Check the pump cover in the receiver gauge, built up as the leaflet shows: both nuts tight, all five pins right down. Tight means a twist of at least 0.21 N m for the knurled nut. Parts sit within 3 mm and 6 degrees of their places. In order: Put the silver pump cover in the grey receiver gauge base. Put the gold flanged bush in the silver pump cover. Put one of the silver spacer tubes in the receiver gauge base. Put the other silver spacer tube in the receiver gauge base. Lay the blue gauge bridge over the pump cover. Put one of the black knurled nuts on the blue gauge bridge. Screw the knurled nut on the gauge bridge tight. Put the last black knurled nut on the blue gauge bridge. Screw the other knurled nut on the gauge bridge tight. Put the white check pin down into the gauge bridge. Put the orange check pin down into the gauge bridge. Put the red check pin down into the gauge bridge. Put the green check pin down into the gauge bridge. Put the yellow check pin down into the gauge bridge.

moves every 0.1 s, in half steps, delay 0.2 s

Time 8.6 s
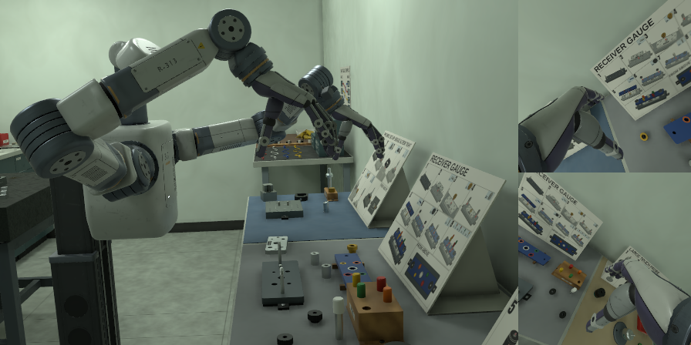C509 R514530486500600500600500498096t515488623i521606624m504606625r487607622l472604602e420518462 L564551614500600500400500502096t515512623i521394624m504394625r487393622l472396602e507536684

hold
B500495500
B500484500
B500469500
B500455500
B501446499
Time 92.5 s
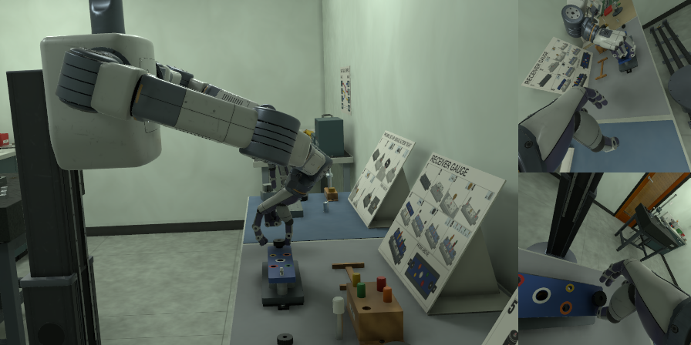C509 R505598583500600500407500538047t511513624i524574625m506574625r490540566l478539560e504525504 L513578653500600500459500591068t515495624i523412625m506412625r490460565l478461559e434498699

R477500500499478502500t502507500
R481500507500478500500t499507500
R484500514500478500500t497508500
R490500520500478500500t494507499e491518533
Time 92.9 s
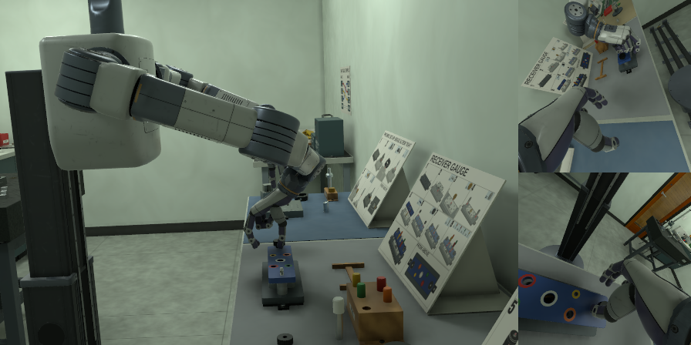C509 R500598580500600500403500522046t520513625i524574625m506574625r490540566l478539560e504525505 L513577652500600500459500591068t515495624i523412625m506412625r490460565l478461559e434498699

R498500520500478500500t492505499e486526534
R506500523502478501500e485524537
R517500519500478500500t488498500e487518540
R524502511500478500500t486492501e490514537
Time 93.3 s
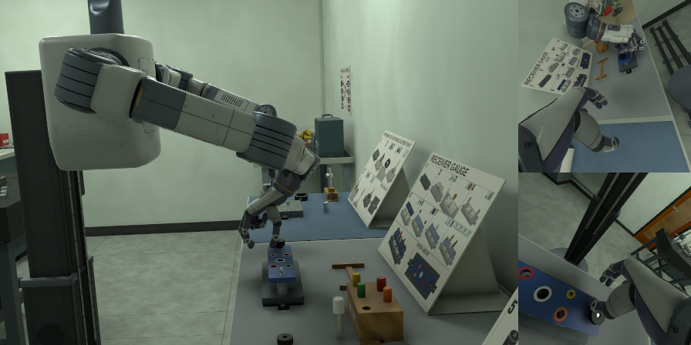C509 R498598582500600500400500507035t525524624i524574625m506574625r490540566l478539560e502529510 L513577652500600500459500591068t515495624i523412625m506412625r490460565l478461559e434498699

R529504500500476500500t489488502e492506527
R530504488500478500500t494485502
R524504480498480499500t500486502
R517500476498478499500t504491501
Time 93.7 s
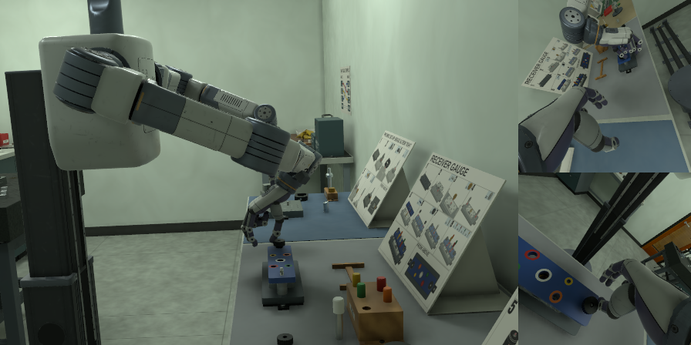C509 R501598585500600501401500490031t509528623i524574625m506574625r490540566l478539560e500531517 L512578653500600500459500591068t515495624i523412625m506412625r490460565l478461559e434498699

R510500472501478498500t507495501
R502500471500480500500t509499501
R493500473500480500500t509503501
R488500478500478500500t508507500
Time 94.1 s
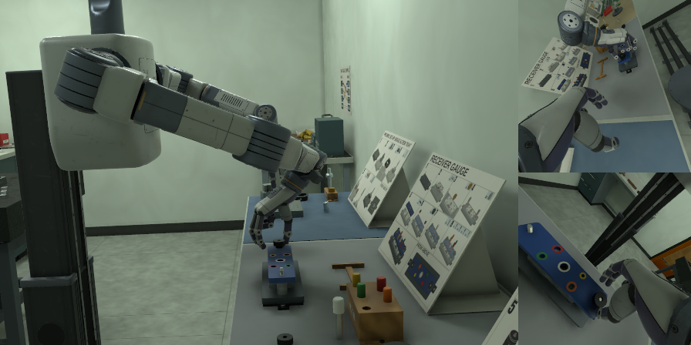C509 R505598581500600501403500474048t507511624i524574625m506574625r490540566l478539560e500530518 L513578653500600500459500591068t515495624i523412625m506412625r490460565l478461559e434498699

R482502484500478500500t506511500
R477500492498478499500t503513499
R477500502499478502500t499512499e491514508
R480500511499478502500t496510499e489514518
